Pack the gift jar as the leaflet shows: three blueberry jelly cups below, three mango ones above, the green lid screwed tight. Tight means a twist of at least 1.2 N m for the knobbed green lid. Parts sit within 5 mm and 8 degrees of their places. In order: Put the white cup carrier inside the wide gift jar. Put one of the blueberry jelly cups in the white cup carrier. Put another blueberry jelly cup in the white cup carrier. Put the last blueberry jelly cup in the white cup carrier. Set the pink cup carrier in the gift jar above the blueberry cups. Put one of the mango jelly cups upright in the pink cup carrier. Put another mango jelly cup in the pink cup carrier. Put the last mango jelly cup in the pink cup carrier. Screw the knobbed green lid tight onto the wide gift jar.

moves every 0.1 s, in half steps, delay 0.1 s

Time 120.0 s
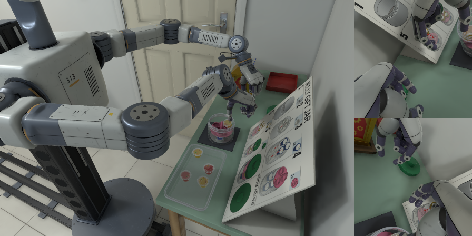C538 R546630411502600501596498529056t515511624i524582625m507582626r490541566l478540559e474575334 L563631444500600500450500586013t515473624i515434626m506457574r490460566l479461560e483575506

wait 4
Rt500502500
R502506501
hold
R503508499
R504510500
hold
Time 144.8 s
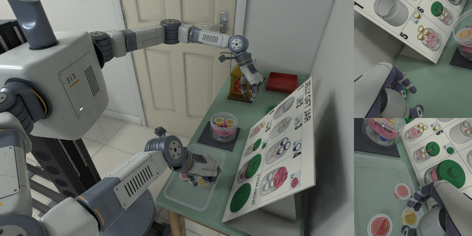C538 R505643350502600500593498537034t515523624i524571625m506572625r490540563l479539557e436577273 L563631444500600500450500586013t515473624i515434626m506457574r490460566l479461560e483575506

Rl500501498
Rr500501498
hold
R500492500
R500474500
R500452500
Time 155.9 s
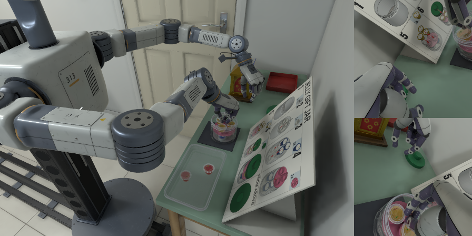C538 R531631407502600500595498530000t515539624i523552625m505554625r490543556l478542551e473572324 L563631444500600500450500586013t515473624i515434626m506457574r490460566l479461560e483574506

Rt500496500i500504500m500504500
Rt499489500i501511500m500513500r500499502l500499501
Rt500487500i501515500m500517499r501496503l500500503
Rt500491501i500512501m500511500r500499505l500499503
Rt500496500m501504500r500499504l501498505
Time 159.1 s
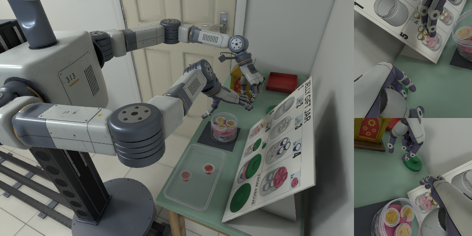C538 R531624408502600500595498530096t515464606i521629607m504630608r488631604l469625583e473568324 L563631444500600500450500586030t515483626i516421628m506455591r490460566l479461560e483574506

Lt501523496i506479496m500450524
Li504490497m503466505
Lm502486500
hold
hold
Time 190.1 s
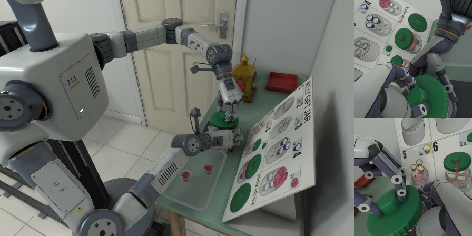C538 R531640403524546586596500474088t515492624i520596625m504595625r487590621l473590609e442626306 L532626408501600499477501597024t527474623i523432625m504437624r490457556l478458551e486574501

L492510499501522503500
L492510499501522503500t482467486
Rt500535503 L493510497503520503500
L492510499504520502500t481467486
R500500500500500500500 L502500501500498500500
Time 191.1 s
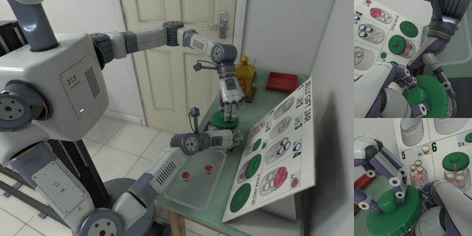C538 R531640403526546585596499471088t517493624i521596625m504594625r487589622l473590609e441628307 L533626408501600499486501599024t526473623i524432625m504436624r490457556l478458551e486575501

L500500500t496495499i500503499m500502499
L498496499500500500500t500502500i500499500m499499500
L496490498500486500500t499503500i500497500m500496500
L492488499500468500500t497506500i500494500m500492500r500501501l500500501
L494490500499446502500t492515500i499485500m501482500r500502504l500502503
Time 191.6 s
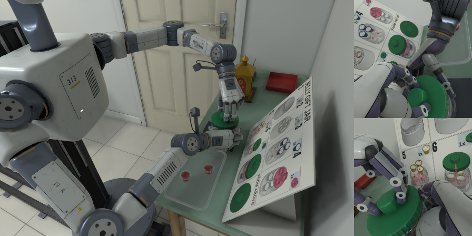C538 R531640403525546585596500472088t515493624i521596625m504595625r487590622l473590609e442627306 L532625408501600499480501598031t526477624i524429626m504433625r490457556l478458551e485574502

L496496498499430502500t491513501i499490500m501486501r500501503l501502505
Re500500500 L498500499498420499500t492507501m502492501r500501506l500501503e494496508
Re500500500 L499502497498414499500l501502503e502528496
L500500500499406502500t498499500m501500500r500500504l501501503e510542480
L503500499499398502500r500500502l501501504
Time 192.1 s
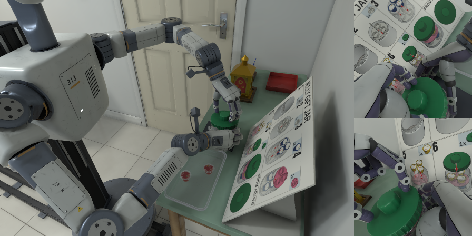C538 R531640403524546585596500473088t514493624i521596625m504595625r487590622l473590609e442626306 L531625408501600499426501567056t516489625i524418626m506418626r490459563l478461556e485576502

L503498499500400500500r500500502l500500502
L501500498500410500500t499500500l500500502
L500494500500430500500r500501501l500500501e529498447
L500490500502448501500r500501501
L500488500502470501500
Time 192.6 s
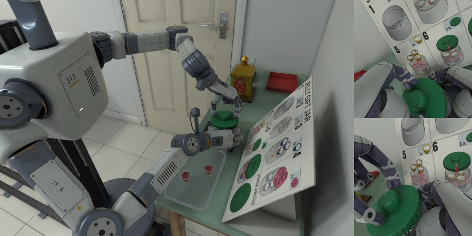C538 R531640404524546585596500473088t515493624i521596625m504595625r487590622l473590609e442627306 L531624408501600498400501501056t515489625i524418626m506418625r490460566l479461560e491578491

L498492499502486501500
hold
hold
hold
Li500499500
Lt500507501i500491499m500496500r500500502
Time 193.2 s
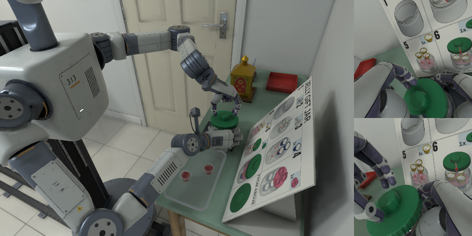C538 R531640403524546585596500473088t515493624i521596625m504595625r487590622l473590609e442627306 L531622408501600499400501491056t515489625i524418626m506418625r490460566l479461560e492578489

Lt500522498i499476495m500484498r499499514l501501507
Lt500536490i498465489m499466491r497473543l498491532
Lt500537484i498468487m498460485r497430543l494455544
Lt498524485i498476486m498473487r498414518l489420518
Lt500511491i499488491m499487492r500439494l491428492
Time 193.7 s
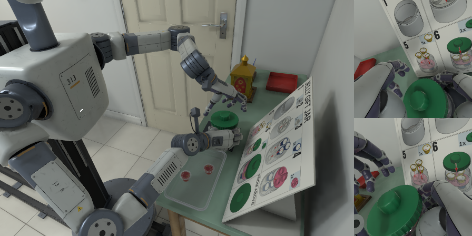C538 R531640403524546585596500473088t515493624i521596625m504595625r487590622l473590609e442627306 L531622408501600499400501491096t515531612i521376611m505375612r487396616l472416606e492578489

Rt500535503m500488500r501497500 Lm499494496l497463482
Lt501502498r501492496l501490491
L500502500t500497503i500507506m500504504r500504504l504504504
L500510500t500495504i500511509m500511508r500509508
L502518501t500495505m500506505r500506504
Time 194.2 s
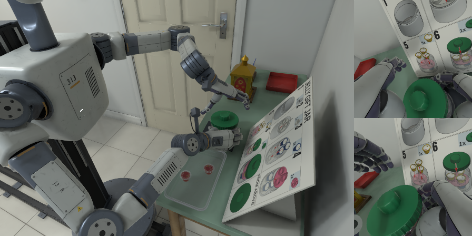C538 R531640403524546585596500473088t515492624i522596625m504595625r488590622l473590609e442626306 L531623408501600499400501491096t515533610i521377612m504375613r487375610l471383592e492578489

L502524501t500496503m500505504r500505504
L502524501t500497502
L500524500t500497502
L500522500t500497502
L500518500t500499500m500501500
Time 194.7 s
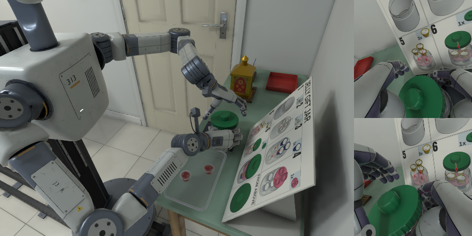C538 R531640403524546585596500473088t515492624i522596625m504595625r488590622l473590609e442626306 L531629408501600499400501491096t515527615i521381616m504380617r487380614l472384593e492581489

L502514501t500494502i500504502m500503501
Lt500498501i500499500m500501500
Rt501535503i499476501r500497500 Lt500500501i500499500m500499500
hold
hold
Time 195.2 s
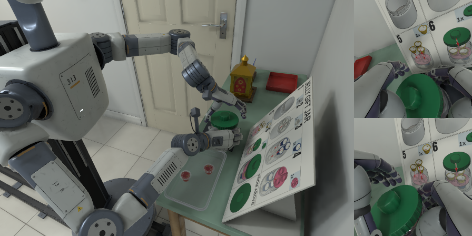C538 R531640403524546585596500473088t515492624i521596626m504595625r487589622l473590609e442626306 L532630408501600499400501491096t515525616i521381616m504381617r487380614l472384593e492582489

Li500501501m500501501r500502501l500502502
Lt500491505i500512507m500512507r500512508l500512509
Lt500488507i500512508r500512507
Li500513507m500512506r500513505l500510507
Lt500491503i500512503m500512502r500513501l501509505
Lt500487503i500511502m500511501r500512501
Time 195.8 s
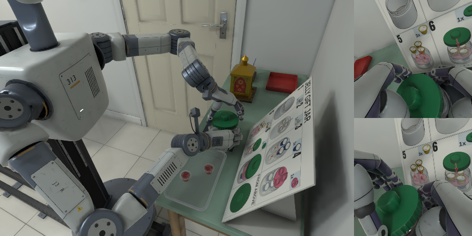C538 R531640403524546585596500473088t515492624i521596626m504595625r487589622l473590609e442627306 L532630408501600499400501491096t515514622i521395624m504394625r488395621l472396603e492582489

Lt500499500i500497499m500512500r500513500l500506503
Lt501492502i500505502m500501500r500502500l500502501
L498500499t501477504i500515503m500504500
Lt501461504i500522503m500508501r500497500
Lt501460503i499522503m500511501r500503500
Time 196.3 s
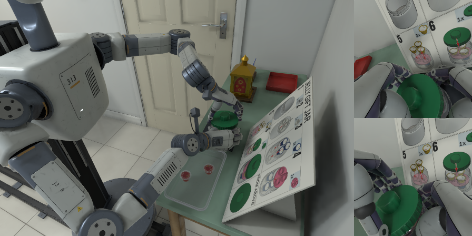C538 R531640403524546585596500473088t515492624i521595626m504595625r487589622l473590609e442627306 L532630408501600499400501491096t515511623i521398625m504399625r487404621l472403606e492582489

Lt502456503i499527501m500516500r500506501l500503501
Lt502457503m500517500l500504502
hold
Li499524501m500515500r501503500
hold
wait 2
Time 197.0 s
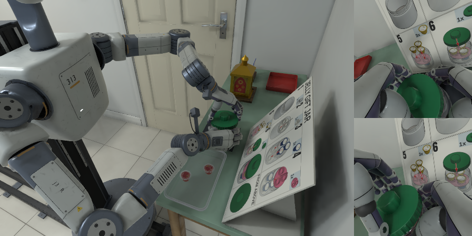C538 R531640403524546585596499473088t515492624i521595626m504595625r487589622l473590609e441627306 L531630408500600499400500491096t514512623i521400624m504400625r487406622l472407608e492582489

L500504500501506498500
L500506500501512498500
L500506500501514498500
L500506500499514497500
L501506498499514497500
L501506498499514497500t496457503i501525502m502515500r500504500
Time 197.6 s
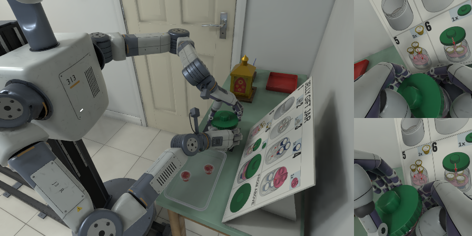C538 R531640403525546585596499472088t515492624i521596626m504595625r487589622l473590609e441627307 L532630408500600499400500499096t518511623i520400624m503400625r487406622l472407608e491582491

L499506497501514498500
L499506497501512498500t493457503
L499506497499512497500t491457502r501504500
L498506499499512497500
L496506498499512497500t489457502i502526502
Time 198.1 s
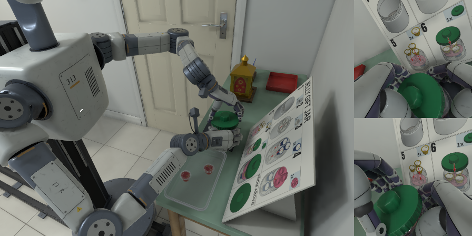C538 R531640403526546585596499471088t516492624i521596626m504594625r487589622l473590609e441628307 L532630408500600499400500506096t520511624i519399624m503400625r487407621l472407608e490581493

Lt487457502
L497506497501510498500
Lt485457501m503515500r502504500
L497506497499510497500
Rt498535503i500475500r500497500 L496506498499510497500t484457501
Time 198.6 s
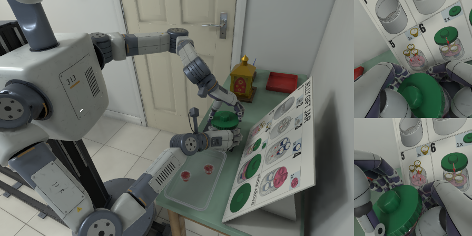C538 R531640403527546584595499470088t516492624i521596626m504594625r487589622l473590609e441628307 L532630408499600499400499508096t519511624i520399624m503400625r487407621l472407608e490581493

L496508498499512497500
hold
Lt484458501
L496506498501510498500
L498506499501512498500
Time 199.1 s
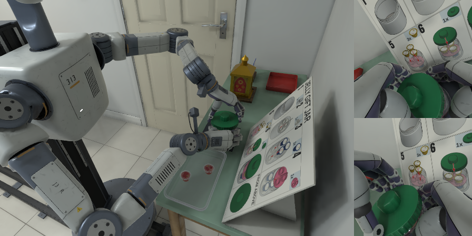C538 R531640403527546584595499470088t516492624i520595625m504594625r487589622l473590609e440628307 L532630408500600499400500509096t517511623i520399624m503400625r487407621l472407608e490581493

Rt497536502
L496508498499512497500t484458501i502527502
hold
L496506498499512497500
hold
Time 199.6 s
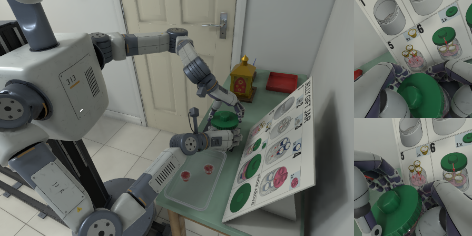C538 R531640403527546584595499470087t516492624i520595625m503594625r487588622l473590609e440628307 L532630408500600499401500511096t513511623i520399624m504400625r487407621l472407608e489581494

Rt496536502m501490500r501499500 L496508498499512497500
hold
L496508498501512498500
L496506498501512498500
hold
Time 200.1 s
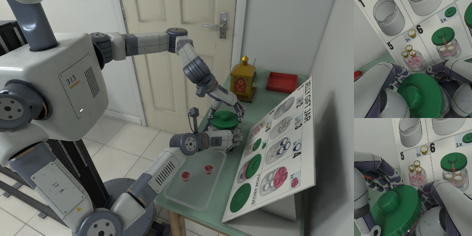C538 R531640403527546584595499470087t515492624i520595625m504594625r487589622l473590609e440628307 L532630408500600500401500513096t513511623i520399624m504400625r487407621l472407608e489581494

L496508498498512499500t488458501
L496508498498514499500
hold
L497508497501514498500
L497508497501516498500
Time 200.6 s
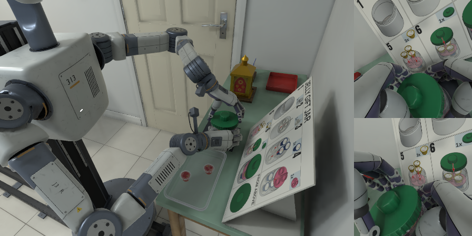C538 R531640403527546584595499470087t515492624i520595625m504594625r487588621l473590609e440628307 L532630408500600499401500515096t513511623i520399624m504400625r487407621l472407608e489581495

L497506497499518497500t489459502
Rt495536502i501476500r500498501 L496506498498518499500
L496508498498518499500
L495508496499518497500
L495508496499518497500
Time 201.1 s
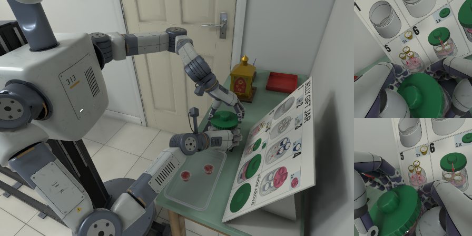C538 R531640403527546584595499470087t515492624i520595625m504593625r487588622l473590609e440628307 L532630408500600499402500521096t513511623i520399624m503400625r487407621l472407608e488581496

L495508496499518497500
L497508497498520499500
L495508496500520500500
L494508498500520500500
L495506496499520497500
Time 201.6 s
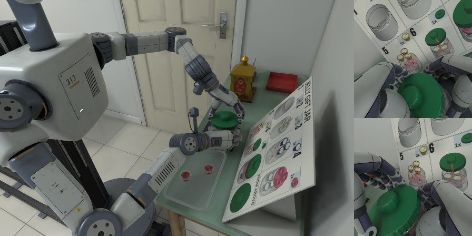C538 R531640402528546584595500469087t515492624i520595625m504593625r487588622l473590609e440628307 L532630408500600500404500527096t514511623i520399624m503400625r487407621l472407608e488581497

L495508496499518497500
Rt500536501i501477500m501492500r501496499l500498500 L493508495498516499500t499459504i502525502r501505501
L493508495498516499500t501459504
L494508493498518499500t502459504r500505501
Rt502535501r500503500 L494508493498516499500
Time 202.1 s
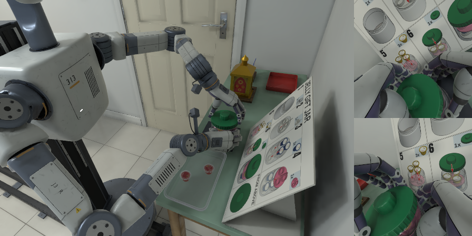C538 R531640402526546585596500470080t511496625i520592626m504589625r488583622l473588609e441627306 L532630409501600500406501534096t509512622i521400624m504400625r487406622l472407608e487581499

L494508493498516499500t501459504i501525502r500503500
L492506492498516499500
Rt503535501r500498500 L492506492498518499500
Rr500496500 L493508491497516501500
L493508491498516499500
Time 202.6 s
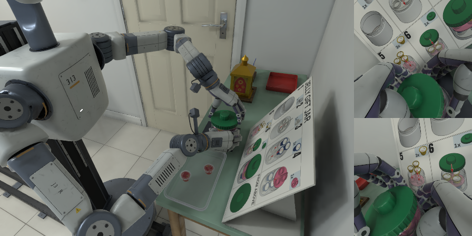C538 R531640402526546585596500470080t512496625i520592625m504589625r488585622l473588609e440627306 L532630409501600500408501540096t513512623i519400624m503400625r486407622l472407608e486581500

Rt504535501r500502500 L493506491498516499500
L491506490498518499500
hold
Rt504535501m500493500r500499500 L491508490
Li503527502r501503500
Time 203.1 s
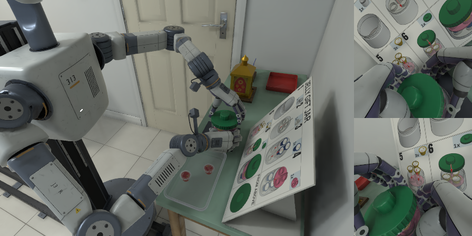C538 R531640402527546584595499470079t513496625i520592626m504589625r488585622l473588609e440628306 L532630409501600500410500544096t514512623i519400624m503400625r486407622l472407608e486581500

hold
Rt504533501i501479500m500494500r500501500
Rt502516502i500490501m500497500r500501500
Rt500499500i500501500m500501500
Rt500498500i500502500m500503500r500502500l500503500
Rt500498499i501503500m500504500r500504500l501501500
Rt501493497i501508500m501516499r500518500l500512495 Lt502460504i500526502m500515501
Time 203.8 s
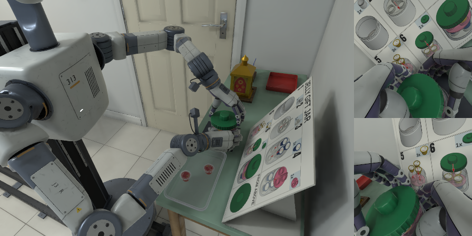C538 R531640403525546585596499472090t512490624i520596625m503594625r488587622l473591609e441627306 L532630408500600499411501546096t508512622i522400625m505400625r487406621l472407608e486581500

Rt502482490i501523491m501524494r500525495l500523487 Lt505460504
Rt505479488m501521493r500522495
Rt498491495i500511494r500514495 Lt508460504m499516500
Rt500502501m500502498r500507497l499504497
Rt501504503 Lt509460504i498526501
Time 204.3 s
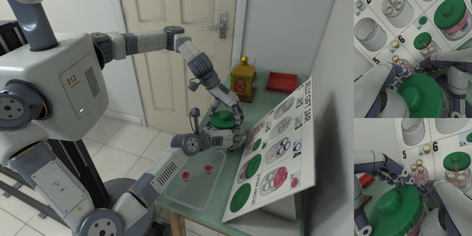C538 R531640404524546585596500473096t513473615i521618617m504618619r488616616l472613596e442627306 L531630408501600499412501548096t510512623i522400625m505400625r487406622l472407608e486581500

Rt501502501i500499500
Rt500501500 Lt509460504m499515500
L498506499
L498504499
L498504499498492499500
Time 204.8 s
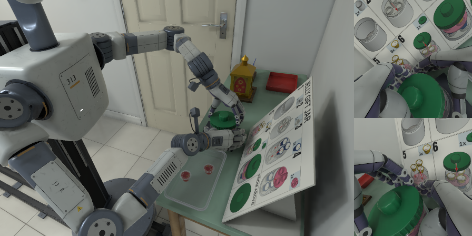C538 R531640403524546585596500473096t515477617i521617617m504617619r488617615l472614595e442627306 L531630408500600499412501548096t515512623i521401625m504401625r487408622l472407608e486581500

L498504499498482499500
L500504500500470500500
R502502501 L501504498500458500500
R501502503 L501504498501452498500
R500502504 L501504498499448497500
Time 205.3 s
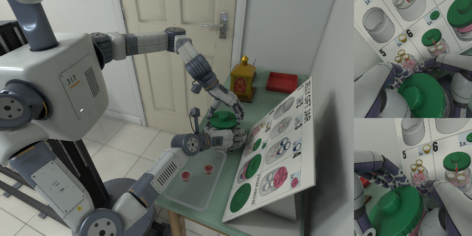C538 R531640404524546585596500473096t515477617i521617617m504617619r488617615l472614595e442627307 L531630408500600499403500523096t516513623i521401625m504402625r487409622l472407608e488582496

R500500504 L501502498499454497500t502459504i499525501m500513500r501502500
R502500505 L503502499500460500500e516502468
L503502499500472500500
Lt501459504
hold
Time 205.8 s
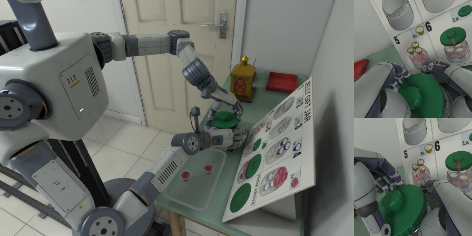C538 R531640405524546585596500473096t515477617i521617617m504617619r488617615l472614595e442627307 L532630408500600499400500495096t516513623i521401625m504402625r487409622l472407608e491583490

L500502500
hold
Rt500505503i500494504m500493504r500493504l500493505
Rt500512507i500489507m500488507r500488506l500489508 L500502500501500498500t500460504
Ri500489507m500489506r500488505l500490507
Rt500508504i500486504m500489503r500489503l501490506
Rt500510502i500488502m500489501r500488501l501492504
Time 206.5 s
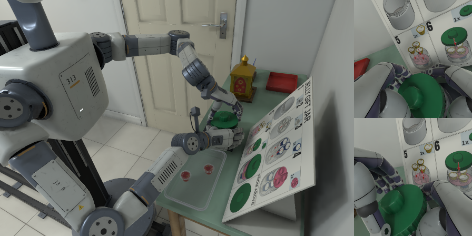C538 R531640405524546585596500473096t515486622i521605624m504606625r488605621l472603603e442627307 L531630408500600499400500495096t516513623i521401625m504401625r487409622l472407608e491583490

Rt501500500i500489501m500488500r500487500l501491504
Ri500500501m500489500r500488500l500492504
Rt500515503i500496501m499500500r500499500l500498501
Rt500533505i500489501m500499500r500501500
Rt501547503i500480501m500494500r500499500 Lt499460504i500525502
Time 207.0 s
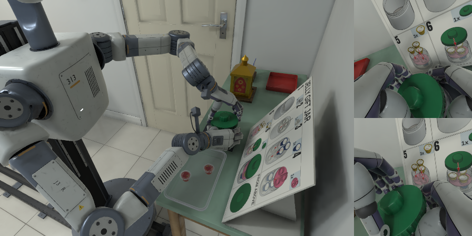C538 R531640405524546585596499473094t515488623i521598626m504597626r487594622l473592608e442627307 L532630408500600499400500495096t515513623i521401625m504401625r487409622l472407608e491583490

Rt502546501i500477501m500490500r500495500
Rm500488500r500493501
hold
hold
Rm500489500
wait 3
L500504500
L500510500
L500514500
Rt501543501i499476501r501494500 L500518500
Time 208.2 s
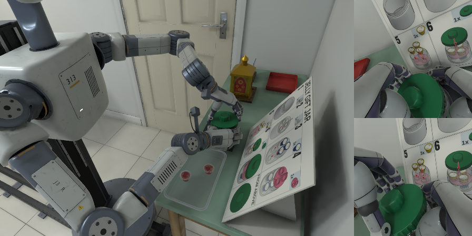C538 R531640405524546585596500473092t515491624i521598625m504598625r487595622l473593608e442627307 L532630408500600499400500495096t514513623i521401625m504401625r487408622l472407608e491583490

L499522502
L499524502
hold
L499524502502506501500t502455503r501505500
L500526500502512501500
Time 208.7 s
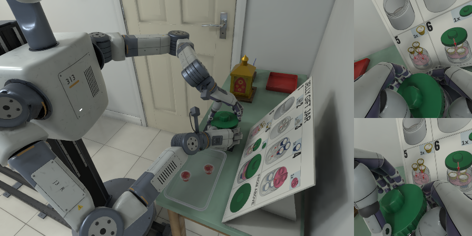C538 R531640405524546585596500473092t515491624i520598625m504598625r487595621l473593608e442627307 L532631408501600499400501495096t514513623i521401625m504401625r487408622l472407608e491584490

L500526500502516501500
L500526500502516501500
Rt500542501 L500526500499516502500r501503500
L498526499499518502500
L499526497502520501500t498455503r501500500
